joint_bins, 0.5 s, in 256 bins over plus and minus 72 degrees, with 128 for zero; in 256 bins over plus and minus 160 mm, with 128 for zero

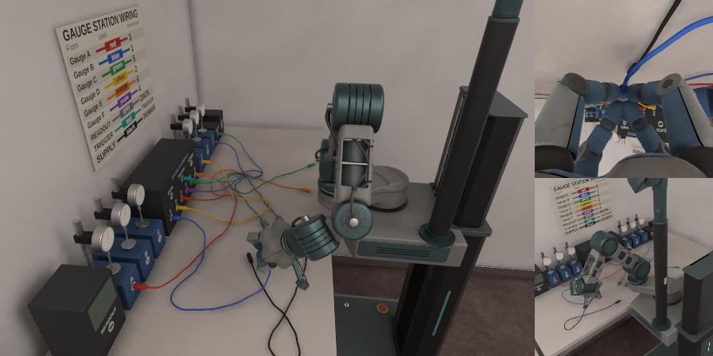R joints -32 -58 31 121 56 55 56, 386 258 929, 48 -57 -67, 85 9 53, 8, tips 0 -17 155, 16 0 154, 0 9 151, -10 0 151. Torso joints 593. Base. Camera 287 956 1566, 11 -85 -52, -99 -13 0

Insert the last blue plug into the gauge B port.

147 118 117 147 122 73 91 0 128 128 128 128 128 128 128 128 128 128 128 128 128 128 128 128
